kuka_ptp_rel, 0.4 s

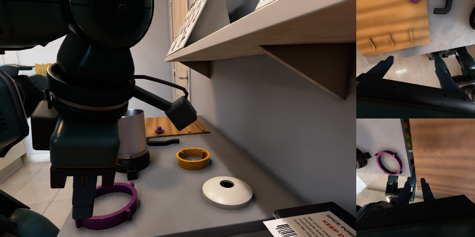R joints 126 65 -117 97 -54 100 23, 389 -321 143, -26 26 -93, 12 -95 -30, 27. L joints 122 79 -94 121 -70 110 -159, 328 343 167, 0 0 -100, -42 -91 0, 110. Torso joints 270. Base. Camera 470 -549 286, 14 96 -25, 99 -16 -4

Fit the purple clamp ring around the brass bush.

R: PTP_REL {A1 -8.21, A2 -4.62, A3 2.75, A4 -5.86, A5 3.15, A6 -1.93, A7 -32.28}
L: PTP_REL {A1 -0.09, A2 0.05, A3 -0.07, A4 0.06, A5 -0.10, A6 -0.12, A7 -0.03}
SET_torso({t1 0.8})
